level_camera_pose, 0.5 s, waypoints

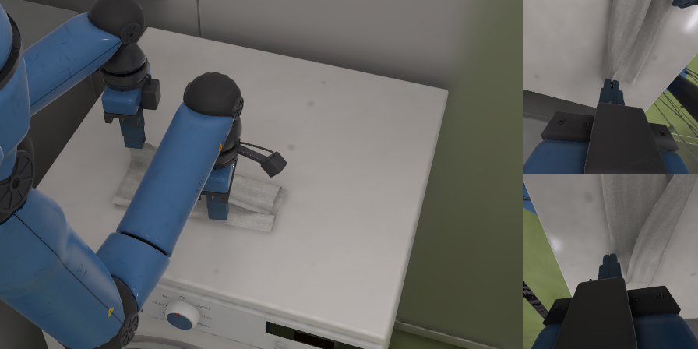R -60 934 790, 0 100 0, 14 0 99, 0. L -192 882 891, 0 100 0, -14 0 -99, 2. Camera 1820, 0 73 68, 100 -1 0
R485734447500600500514500599000 L452720473500600500486500401002

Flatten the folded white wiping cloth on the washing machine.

R485738448500600500514500599005 L452719473500600500486500401004
